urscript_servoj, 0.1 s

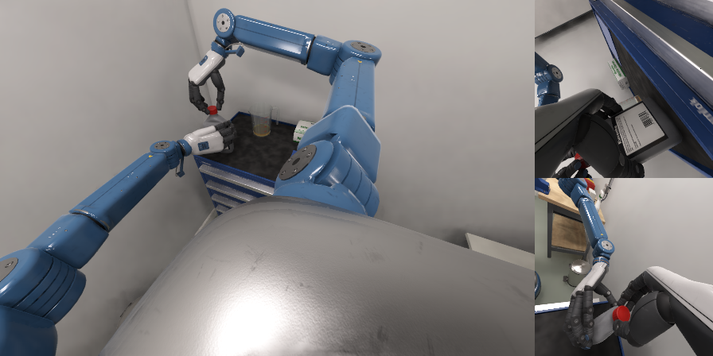R joints 40 94 -32 95 120 -73 -48, 581 -636 231, -2 -1 -100, 65 76 -2, 30, tips 21 42 176, 31 92 178, 6 93 178, -18 87 173, -39 90 155. L joints 72 -22 -95 53 -18 28 6, 582 -631 106, 38 -90 -21, 92 39 1, 110, tips 22 -2 177, 29 -133 178, 6 -133 178, -18 -133 173, -39 -131 154. Torso joints 455. Camera 88 -80 605, 26 -60 -76, -92 -40 0
servoj([0.7059, 1.6345, -0.5601, 1.6546, 2.0941, -1.2816, -0.8463]) # right
rq_move(200) # right
set_thumb([0.021, 0.042, 0.176]) # right
set_index([0.031, 0.092, 0.178]) # right
set_middle([0.006, 0.093, 0.178]) # right
set_ring([-0.018, 0.087, 0.173]) # right
set_little([-0.039, 0.090, 0.155]) # right
servoj([1.2546, -0.3847, -1.6653, 0.9205, -0.3194, 0.4815, 0.1027]) # left
rq_move(50) # left
set_thumb([0.022, -0.002, 0.177]) # left
set_index([0.029, -0.133, 0.178]) # left
set_middle([0.006, -0.133, 0.178]) # left
set_ring([-0.018, -0.133, 0.173]) # left
set_little([-0.039, -0.131, 0.154]) # left
set_torso([0.455])

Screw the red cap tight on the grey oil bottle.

servoj([0.7085, 1.7550, -0.6445, 1.7766, 2.0352, -1.0415, -0.5544]) # right
rq_move(228) # right
set_thumb([0.025, 0.077, 0.163]) # right
set_index([0.029, 0.070, 0.171]) # right
set_middle([0.006, 0.082, 0.174]) # right
set_ring([-0.018, 0.088, 0.173]) # right
set_little([-0.039, 0.091, 0.155]) # right
servoj([1.2545, -0.3816, -1.6655, 0.9278, -0.3201, 0.4765, 0.1026]) # left
rq_move(78) # left
set_thumb([0.022, -0.042, 0.174]) # left
set_index([0.029, -0.111, 0.179]) # left
set_middle([0.007, -0.121, 0.177]) # left
set_ring([-0.017, -0.128, 0.173]) # left
